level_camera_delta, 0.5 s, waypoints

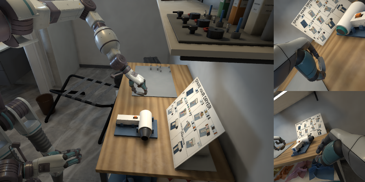R -272 662 481, 40 50 77, 92 -25 -32, 6, tips 22 45 153, 30 71 155, 6 71 154. L 35 643 952, 24 96 13, -88 16 45, 35, tips 22 -19 153, 22 -94 154, 9 -55 79. Base. Camera 728, 1 56 83, 100 -2 0

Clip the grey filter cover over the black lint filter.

R500500500500500500501t500501499i500500500m500500500 L521493404444476525485t500491499i500508499m500501501 B500500500
